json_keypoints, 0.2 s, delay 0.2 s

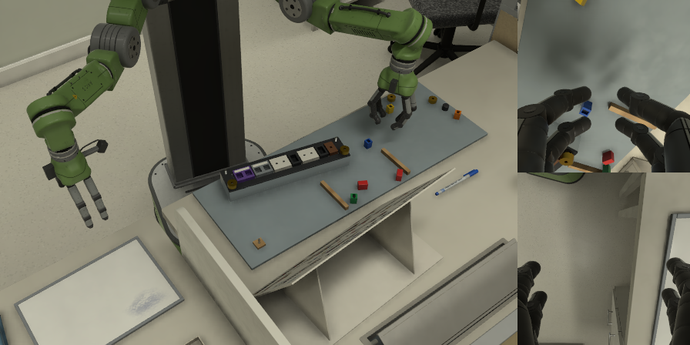R 407 -428 92, 0 0 -100, 97 25 0, 126, tips 18 -74 147, 18 74 147, -18 74 147, -18 -74 147. L 440 355 85, 9 -12 -99, 78 62 -1, 26, tips 19 21 147, 18 -21 147, -18 -22 146, -18 21 147. Base. Camera 1370 -361 1129, -63 24 -74, 37 93 -2
{"right": {"points": [406.9, -427.9, 212.0, 336.6, -446.3, 91.8, 477.9, -409.1, 92.3], "thumb": [18.4, -73.8, 146.7], "index": [18.4, 73.7, 146.7], "middle": [-18.4, 73.7, 146.7], "ring": [-18.4, -73.7, 146.7]}, "left": {"points": [428.7, 369.4, 203.3, 457.5, 369.0, 84.6, 421.5, 340.3, 84.9], "thumb": [18.7, 21.1, 146.7], "index": [18.4, -20.9, 146.6], "middle": [-18.4, -21.5, 146.4], "ring": [-18.4, 21.1, 146.5]}, "base": [0.0, 0.0, 0.000]}

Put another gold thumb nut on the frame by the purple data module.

{"right": {"points": [407.0, -427.8, 212.1, 336.5, -446.2, 92.0, 477.8, -409.0, 92.3], "index": [18.4, 73.6, 146.7], "middle": [-18.4, 73.6, 146.7], "ring": [-18.4, -73.6, 146.7]}, "left": {"points": [388.6, 484.5, 196.5, 416.2, 490.0, 77.6, 385.7, 455.4, 77.9], "thumb": [18.1, 20.9, 146.4], "middle": [-18.4, -21.6, 146.4], "ring": [-18.4, 21.1, 146.4]}}
